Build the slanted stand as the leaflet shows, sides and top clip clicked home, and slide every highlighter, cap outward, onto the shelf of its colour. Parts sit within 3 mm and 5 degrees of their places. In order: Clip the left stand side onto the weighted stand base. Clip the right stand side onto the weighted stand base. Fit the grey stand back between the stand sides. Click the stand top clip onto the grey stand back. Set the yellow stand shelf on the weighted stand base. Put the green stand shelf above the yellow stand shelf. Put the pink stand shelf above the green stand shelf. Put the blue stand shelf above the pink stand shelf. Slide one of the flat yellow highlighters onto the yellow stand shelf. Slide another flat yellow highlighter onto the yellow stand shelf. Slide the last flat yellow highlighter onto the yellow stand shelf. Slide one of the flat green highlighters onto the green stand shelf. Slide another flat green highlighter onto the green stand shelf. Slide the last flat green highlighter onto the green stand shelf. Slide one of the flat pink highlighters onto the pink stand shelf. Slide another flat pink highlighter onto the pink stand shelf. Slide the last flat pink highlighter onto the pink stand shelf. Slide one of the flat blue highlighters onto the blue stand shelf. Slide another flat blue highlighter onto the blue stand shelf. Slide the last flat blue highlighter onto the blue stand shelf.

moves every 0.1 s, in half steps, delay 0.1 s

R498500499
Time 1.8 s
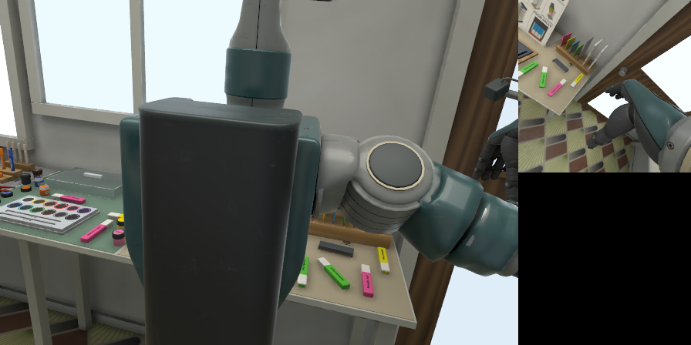C519 R615549398500600499517501599096t515488623i521606624m504606625r487607622l472604602e617555316

hold
Ri501500500r500489501l500498501
Ri502500500m501500500r500458494l502476507
Rm502500500r502436467l506446496
Rm502500500r503447447l507438468
Ri501500500r502475452l504460454
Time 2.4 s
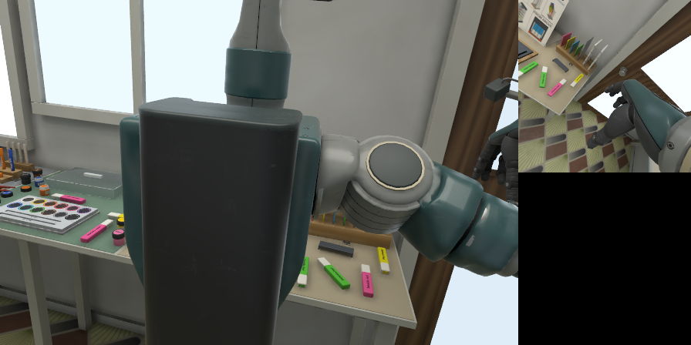C519 R615549398500600499517501599096t515488623i523605624m505606625r488552605l476565606e617555316

hold
R496498500l501500485
Ri500498501r500500498l501500494
R497492501t500506501i500491501m500494500l501500496
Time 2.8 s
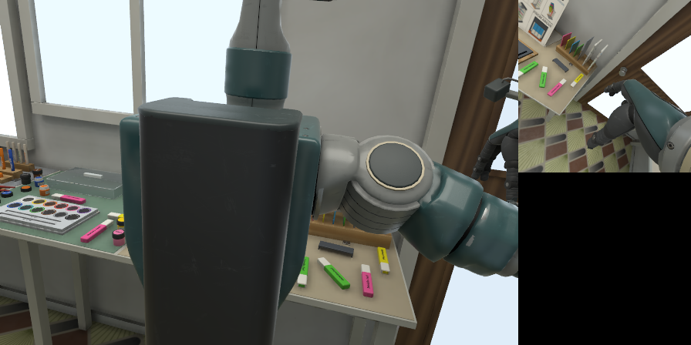C519 R615549398499600499517501599096t515488623i524605624m506606625r490540567l478539564e617555316

R498484499t500511501i500486501m500488500
R498484499t500511501i500488500m500488500
Rt500512500i500490499m500488500
Rt500513500i500489500m500488500
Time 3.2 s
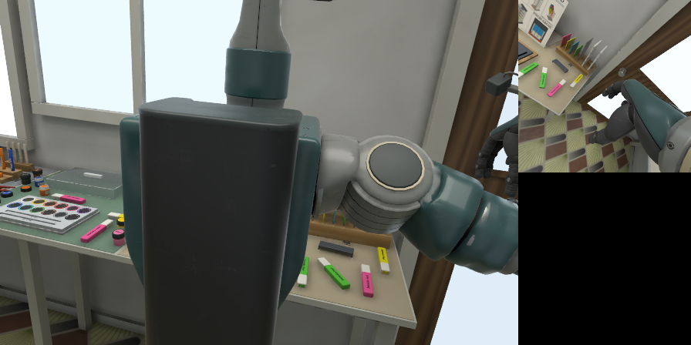C519 R615546398500600499517501599079t515499624i523591625m506595625r490540567l479539560e618554317

R496498500t500513500i500488500m500488500
Rt500513500i500487500m500488500
Rt500512500i500488500m500488500 B500500501
Rt500510500i500489500m500488500 B498498506
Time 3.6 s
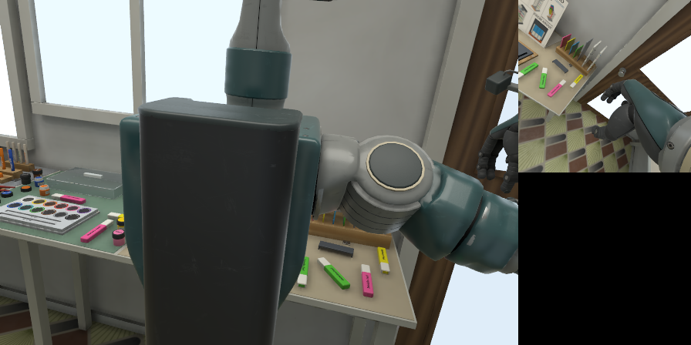C519 R615546398500600499517501599050t515514624i523577625m506580625r490540567l479539560e618554317

R498500499t500509500i500495500m500493500 B495494516
Rt500502500i500497500m500495500 B491489527
Rt500503500m500496500 B488485536
Rt500500499m500499500 B485482545
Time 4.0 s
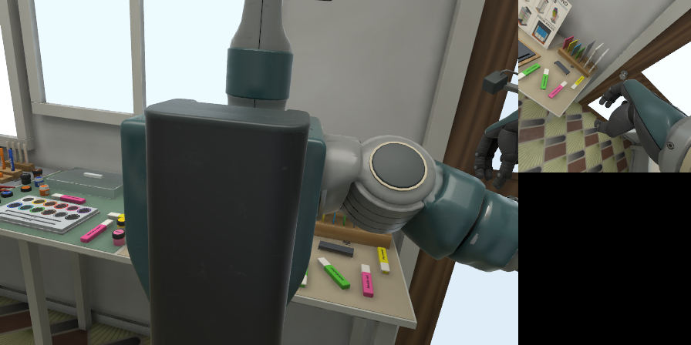C519 R614546402500600499511501599032t515522624i523569625m506570625r490540567l479539560e623554322

Rt501513497i499493498m500494498r500501498l500500499 B483479553
Rt500502500i500499500m500499500r500500499l501500500 B481475561
Rt501509498i500495499m500495498r500500499l500500499 B479473567
Rt499496502i501504501m500502501 B478471572
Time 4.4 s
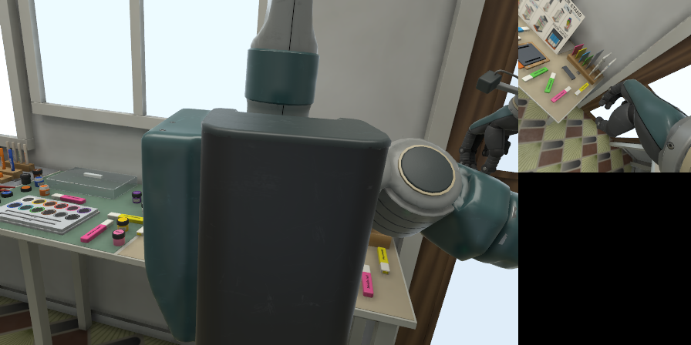C519 R611546411500600499494501600022t515529623i523565625m506566625r490540565l479539559e633554335

Rr500500501l500500501 B477469576
Rl500500501 B476467579
Rt500498500i500501500 B475467580
B475467581
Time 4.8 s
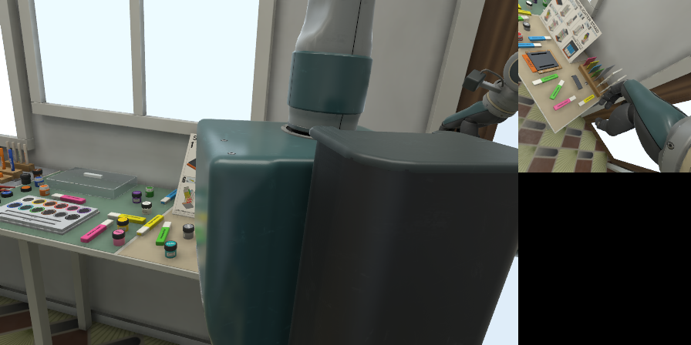C519 R604546424500600499472501596027t515526625i524568625m506568625r490540566l478539560e644554355

B475467580
B476468578
B477470574
B479472570
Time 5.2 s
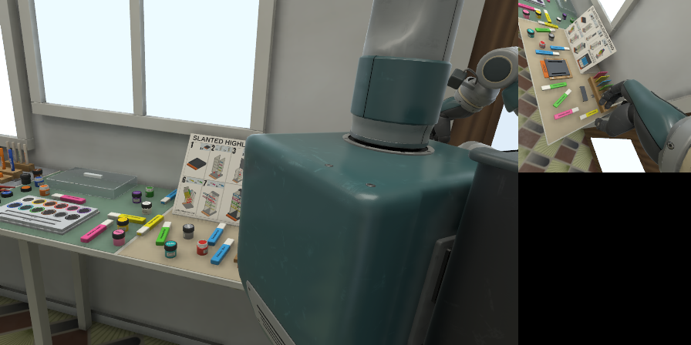C519 R596546433500600499452501588028t515525624i524568625m506568625r490540566l478539560e648554371

B480474564
B482477557
B484481549
B487484541
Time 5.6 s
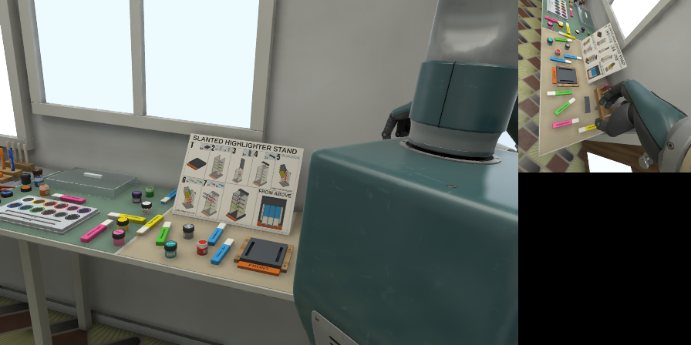C519 R585546441500600499434501575028t515525624i524568625m506568625r490540566l478539560e649554393

B490487532
B493491522
B496496512
hold
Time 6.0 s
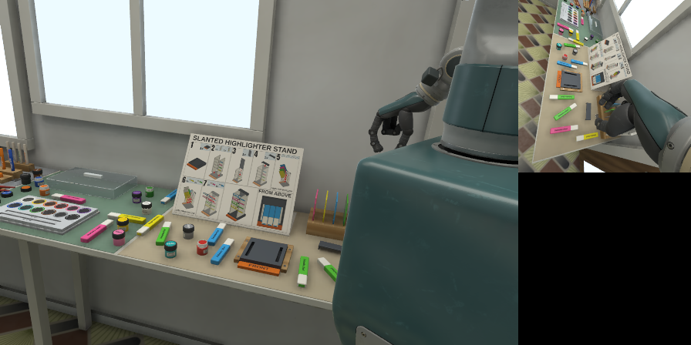C519 R580546444500600499428501569028t515525624i524568625m506568625r490540566l478539560e648554400

hold
hold
hold
hold
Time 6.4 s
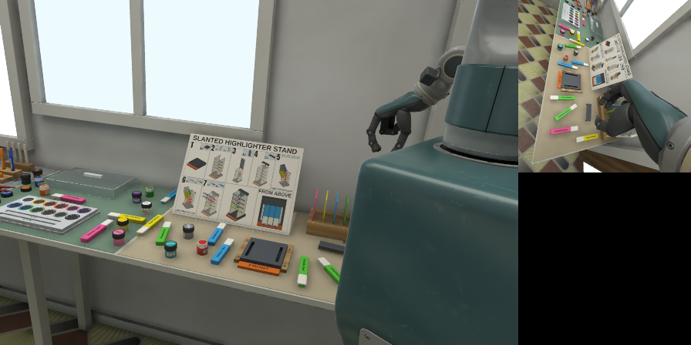C519 R580546443501600499428501569028t515525624i524568625m506568625r490540566l478539560e648554400

hold
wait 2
R498500499
R500500504
R502498510499498502500
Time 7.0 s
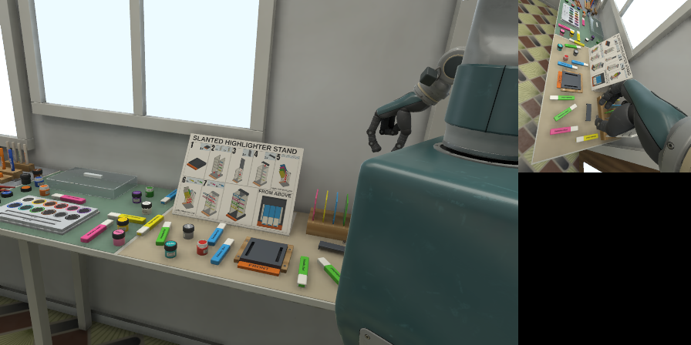C519 R580546444500600499428501569028t515525624i524568625m506568625r490540566l478539560e648554400

R503498517498496504500e493510506
R504500526498494504500e488514512
R505502533498492504500e488514512
R507504538498492504500e488514512
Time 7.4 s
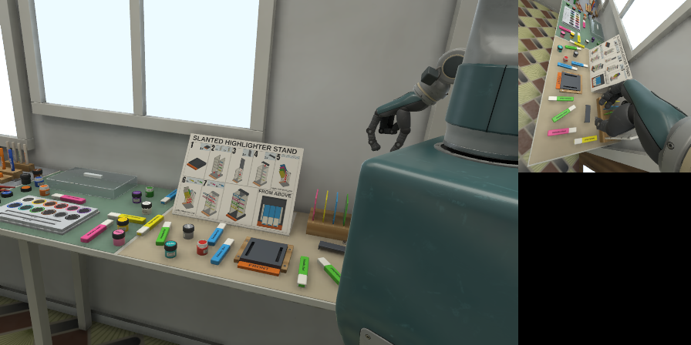C519 R581546449498600498425500567028t515525624i524568625m506568625r490540566l478539560e646555402

R507506543498492504500e484514517
R508508550498490504500e479514521
R509510554500488504500e480512520
R510514557500488504500e477512522
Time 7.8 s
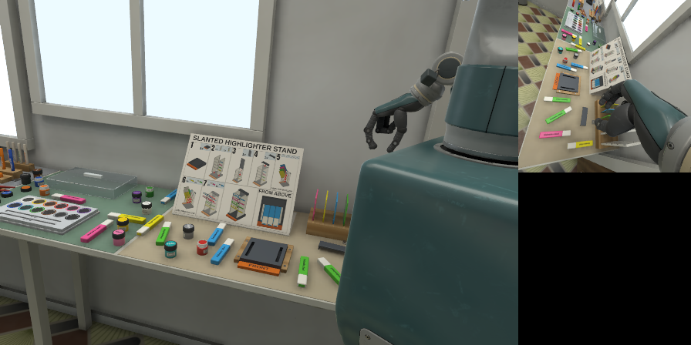C519 R582548458495600496422499562028t515525624i524568625m506568625r490540566l478539560e643557406

R509518559500486504500e476508524
R508520561500486504500e473506527
R510524561501486503500e473504527
R510526561502486501500e473500527
